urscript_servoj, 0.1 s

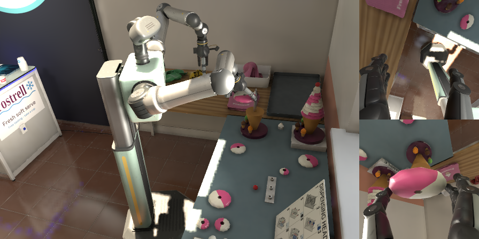R joints 110 18 -98 107 -60 -6 48, 550 86 1092, 37 38 -85, -69 72 2, 112, tips 0 -68 145, 23 78 145, 0 62 147, -23 77 145. L joints 168 60 -139 136 -84 39 -118, 347 322 1158, 0 0 -100, 0 -100 0, 126, tips 0 76 145, 23 -74 147, 0 -74 147, -23 -74 147. Torso joints 757. Base. Camera 308 -1325 1902, -7 83 -55, 100 2 -10
servoj([1.9209, 0.3066, -1.7099, 1.8671, -1.0489, -0.0964, 0.8420]) # right
rq_move(29) # right
set_thumb([0.000, -0.068, 0.145]) # right
set_index([0.023, 0.078, 0.145]) # right
set_middle([0.000, 0.062, 0.147]) # right
set_ring([-0.023, 0.077, 0.145]) # right
servoj([2.9337, 1.0389, -2.4276, 2.3754, -1.4650, 0.6814, -2.0520]) # left
rq_move(0) # left
set_thumb([0.000, 0.076, 0.145]) # left
set_index([0.023, -0.074, 0.147]) # left
set_middle([0.000, -0.074, 0.147]) # left
set_ring([-0.023, -0.074, 0.147]) # left
set_torso([0.757])
set_base([0.000, 0.000, 0.0000])

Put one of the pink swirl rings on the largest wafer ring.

servoj([1.9563, 0.1724, -1.6985, 1.6791, -1.0776, -0.0371, 0.8622]) # right
rq_move(59) # right
set_thumb([0.000, -0.057, 0.148]) # right
set_middle([0.000, 0.046, 0.149]) # right
servoj([2.9318, 1.0405, -2.4285, 2.3764, -1.4630, 0.6792, -2.0506]) # left
set_base([0.000, 0.000, -0.0003])
